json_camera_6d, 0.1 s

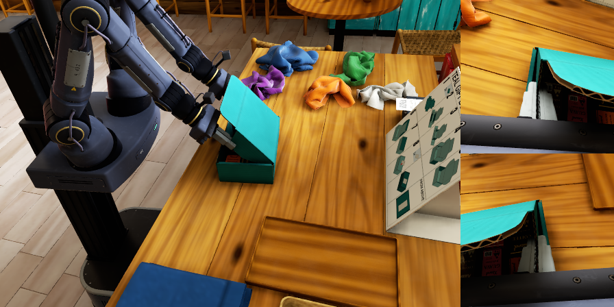R 3 -28 1104, 76 58 30, -23 67 -70, 2. L 42 -171 1273, 76 57 31, -11 59 -80, 2. Base. Camera 808, -9 -77 -63
{"right": {"position": [0.003, -0.028, 1.104], "rotation": [0.610, -0.463, -0.643, -0.230, 0.673, -0.703], "gripper": 0.002}, "left": {"position": [0.042, -0.171, 1.273], "rotation": [0.640, -0.572, -0.513, -0.111, 0.591, -0.799], "gripper": 0.002}, "base": [0.000, 0.000, 0.000]}

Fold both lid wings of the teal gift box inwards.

{"right": {"position": [0.003, -0.028, 1.104], "rotation": [0.612, -0.463, -0.641, -0.229, 0.673, -0.704], "gripper": 0.000}, "left": {"position": [0.042, -0.170, 1.273], "rotation": [0.642, -0.571, -0.512, -0.112, 0.591, -0.799], "gripper": 0.016}, "base": [0.000, 0.000, 0.000]}
